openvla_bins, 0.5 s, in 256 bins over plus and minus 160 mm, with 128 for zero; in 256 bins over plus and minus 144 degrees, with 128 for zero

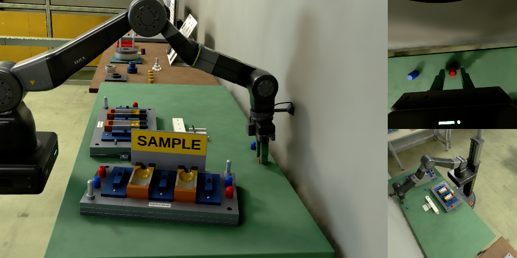R 205 82 1256, 6 92 38, 12 37 -92, 37. Base. Camera 1412, 6 -93 -37

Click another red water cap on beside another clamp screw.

128 128 128 128 128 128 0 128 128 128
